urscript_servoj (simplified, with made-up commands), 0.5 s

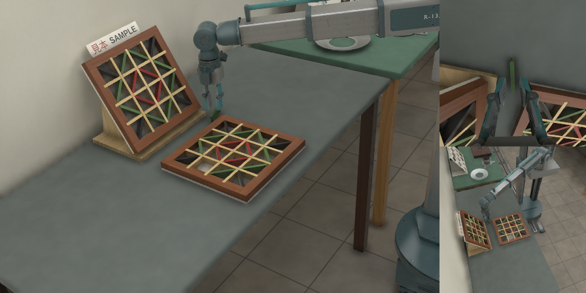R joints 61 85 170 171 0 -85 104, 440 -696 49, 0 0 -100, -26 96 0, 24. Torso joints 646. Camera 1592 309 910, -63 -54 -56, -61 79 -9
servoj([1.0604, 1.4782, 0.170, 0.171, 0.0021, -1.4763, 1.8133])
rq_move(192)
set_torso([0.646])

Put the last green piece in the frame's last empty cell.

servoj([1.0647, 1.4453, 0.172, 0.172, 0.0023, -1.4432, 1.8087])
